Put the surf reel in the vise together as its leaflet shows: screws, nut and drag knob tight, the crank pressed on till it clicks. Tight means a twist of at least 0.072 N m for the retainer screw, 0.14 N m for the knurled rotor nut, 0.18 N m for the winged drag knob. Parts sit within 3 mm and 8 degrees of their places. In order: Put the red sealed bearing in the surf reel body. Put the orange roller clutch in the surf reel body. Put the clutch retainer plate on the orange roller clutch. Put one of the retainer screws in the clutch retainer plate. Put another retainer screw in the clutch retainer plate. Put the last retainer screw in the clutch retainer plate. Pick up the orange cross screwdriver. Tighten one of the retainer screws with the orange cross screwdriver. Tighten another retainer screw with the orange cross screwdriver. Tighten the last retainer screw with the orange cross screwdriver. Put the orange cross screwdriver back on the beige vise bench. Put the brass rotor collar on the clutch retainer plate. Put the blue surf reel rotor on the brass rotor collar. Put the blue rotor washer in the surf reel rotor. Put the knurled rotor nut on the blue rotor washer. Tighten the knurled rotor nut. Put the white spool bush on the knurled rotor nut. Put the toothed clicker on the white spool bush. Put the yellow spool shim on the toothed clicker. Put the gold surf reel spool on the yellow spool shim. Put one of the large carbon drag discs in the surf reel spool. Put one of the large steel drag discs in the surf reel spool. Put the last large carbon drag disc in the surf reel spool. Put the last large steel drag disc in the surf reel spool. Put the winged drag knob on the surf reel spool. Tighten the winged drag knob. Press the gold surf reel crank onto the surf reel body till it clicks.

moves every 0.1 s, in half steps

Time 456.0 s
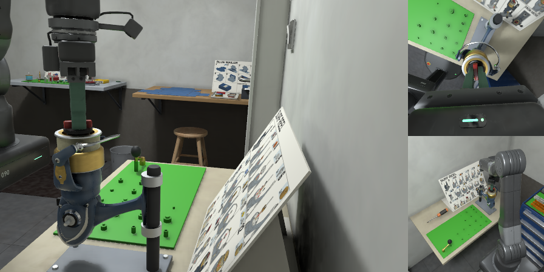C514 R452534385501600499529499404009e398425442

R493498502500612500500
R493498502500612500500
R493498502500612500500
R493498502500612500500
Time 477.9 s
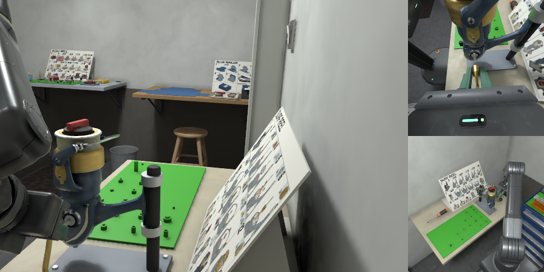C514 R448571368512567574599500485018e413470391

R501516517500500500500
R499506510
R498502506
hold
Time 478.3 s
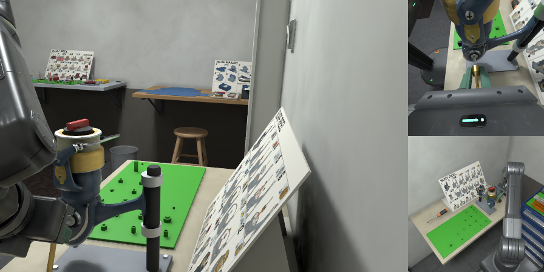C514 R448572369512567574599500485018e414471391

hold
R499498502
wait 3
R499498504
hold
R499498504
hold
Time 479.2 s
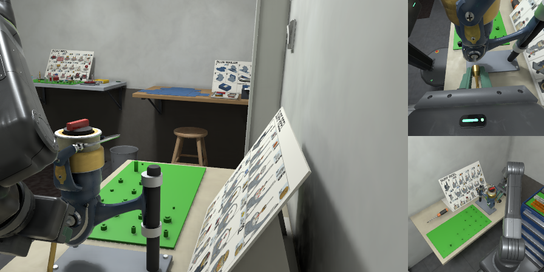C514 R448572370512567574599500485018e414471391

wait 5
R499496504
R499494507
R499492510
R498492512
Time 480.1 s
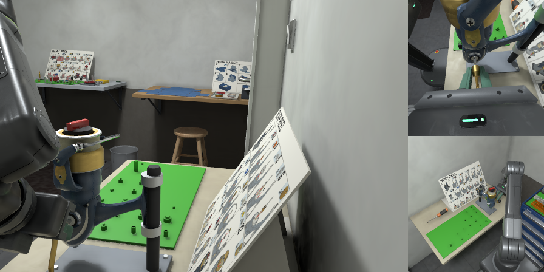C514 R448572371512567574599500485018e414470392

R498494512
R500496513
R501498511
R501498511
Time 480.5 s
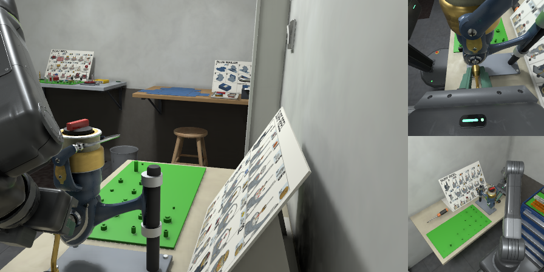C514 R448571373512567573599500485018e414468393

R500498513
R501496517
R501496514
R500496513
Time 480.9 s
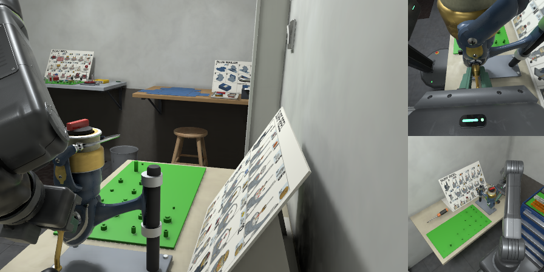C514 R449571375511567573599500485018e414467394

R498496512
R498496514
hold
R500496513
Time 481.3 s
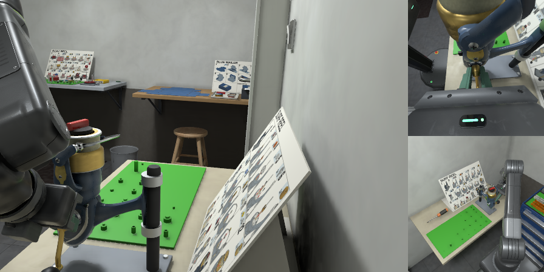C514 R449572376512568573599500485018e414466395

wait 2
R498498509
R496498505
R496498502
R497498500
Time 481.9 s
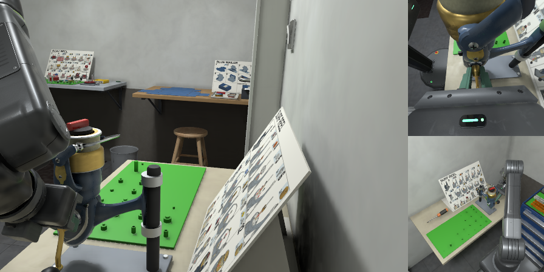C514 R449572376512567573599500485018e414466394

R497498500
hold
hold
R498498499
hold
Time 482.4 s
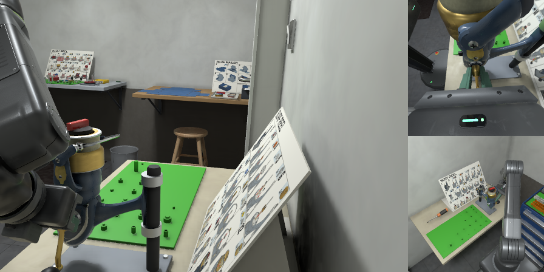C514 R449572376512567574599500485018e414467394

R497498497
R497498497500500500500
hold
hold
R498498499
R499498502500500500518
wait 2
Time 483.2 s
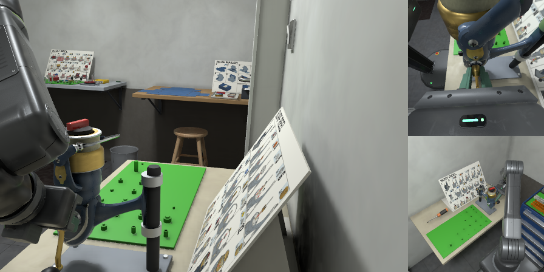C514 R449572376512566574599500485024e415467394

hold
hold
hold
R498496499
R496486489
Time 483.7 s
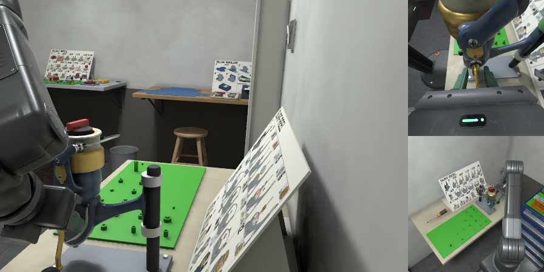C514 R449571375511566574599500485036e414467394

R494472476497500500500
R491460461489500501500
R489452448479500503505
R489444446471500504500
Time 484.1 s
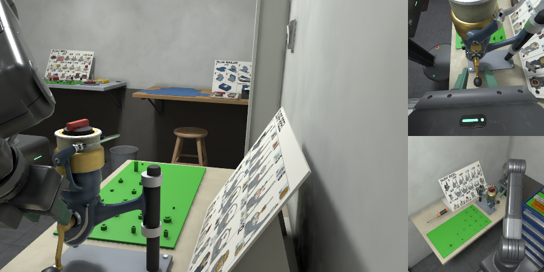C514 R447562365510574566599500485036e411463395

R490440450465500504515
R488434458464500506500
R489432464464500506509
R492438472469500505500
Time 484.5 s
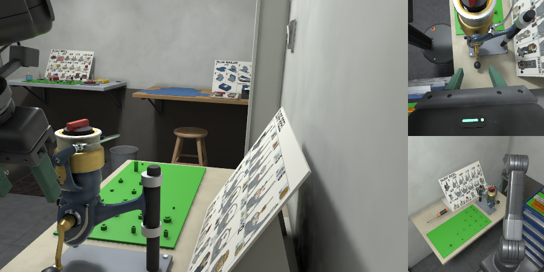C514 R445548356507589544599499485060e407451403

R497448482476500503500
R499464486483498501500
R498476490490500502500
R498488496496500502500
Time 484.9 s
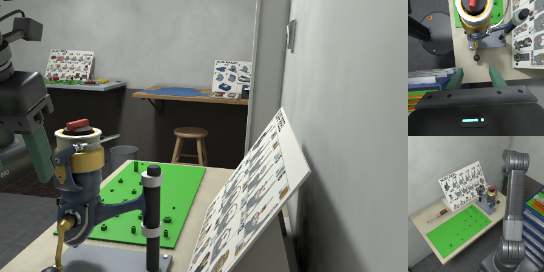C514 R445542353506594535599500485060e405446408

hold
hold
hold
hold
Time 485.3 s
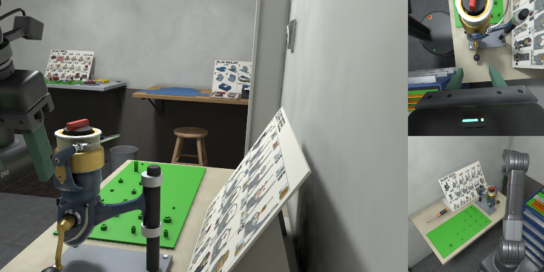C514 R445541353505594535599500485060e405446408

hold
hold
hold
